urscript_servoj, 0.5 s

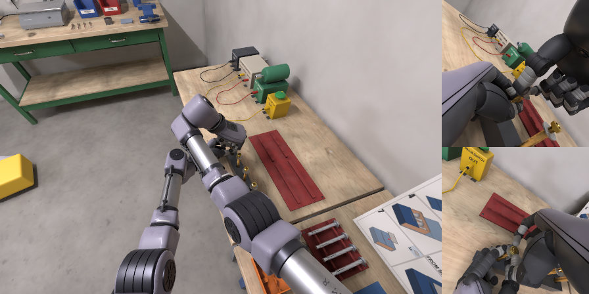R joints 63 -18 31 -44 -108 105, 656 -186 895, 0 0 -100, -12 -99 0, 6, tips 13 32 108, 22 60 109, 5 45 63, -12 43 55, -28 40 51. L joints 51 -20 34 71 -51 -4, 655 -193 870, -25 -96 -15, -97 25 0, 0, tips 15 -44 123, 21 -52 124, 5 -52 123, -12 -43 55, -28 -40 51. Torso joints 350. Base. Head -16 52. Camera 232 -22 1457, 60 -17 -78, -27 -96 0
servoj([1.1039, -0.3185, 0.5488, -0.7687, -1.8841, 1.8265]) # right
rq_move(240) # right
set_thumb([0.013, 0.032, 0.108]) # right
set_index([0.022, 0.060, 0.109]) # right
set_middle([0.005, 0.045, 0.063]) # right
set_ring([-0.012, 0.043, 0.055]) # right
set_little([-0.028, 0.040, 0.051]) # right
servoj([0.8950, -0.3407, 0.5932, 1.2457, -0.8929, -0.0618]) # left
rq_move(255) # left
set_thumb([0.015, -0.044, 0.123]) # left
set_index([0.021, -0.052, 0.124]) # left
set_middle([0.005, -0.052, 0.123]) # left
set_ring([-0.012, -0.043, 0.055]) # left
set_little([-0.028, -0.040, 0.051]) # left
set_torso([0.350])
set_base([0.000, 0.000, 0.0000])
set_head([-0.2729, 0.9016])

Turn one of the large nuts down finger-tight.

servoj([0.9763, -0.3365, 0.7881, -0.8467, -1.8050, 1.5231]) # right
rq_move(225) # right
set_thumb([0.015, 0.028, 0.109]) # right
set_index([0.023, 0.066, 0.110]) # right
set_middle([0.005, 0.043, 0.073]) # right
set_ring([-0.012, 0.040, 0.065]) # right
set_little([-0.028, 0.039, 0.058]) # right
servoj([0.8827, -0.3304, 0.6233, 1.2266, -0.9032, -0.0397]) # left
set_thumb([0.021, -0.069, 0.110]) # left
set_index([0.020, -0.038, 0.117]) # left
set_middle([0.005, -0.033, 0.109]) # left
set_ring([-0.012, -0.043, 0.056]) # left
set_base([0.000, 0.000, -0.0003])
